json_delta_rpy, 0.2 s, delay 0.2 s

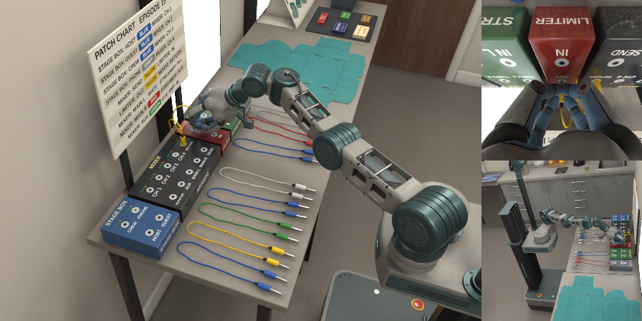R 758 -89 940, 68 0 -73, 52 71 48, 9, tips 0 -10 157, 9 0 157, 0 18 156, -19 0 156. Base. Camera 286 845 1758, 24 -69 -68, -94 -35 2

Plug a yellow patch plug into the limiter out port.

{"arm": {"grip": 0.15, "thumb": {"thumb_x": 0.0, "thumb_y": -6.2, "thumb_z": 0.7}, "index": {"index_x": 8.4, "index_y": 0.0, "index_z": 1.4}, "middle": {"middle_x": 0.0, "middle_y": 3.8, "middle_z": 1.1}, "ring": {"ring_x": -3.5, "ring_y": 0.0, "ring_z": 1.8}}}
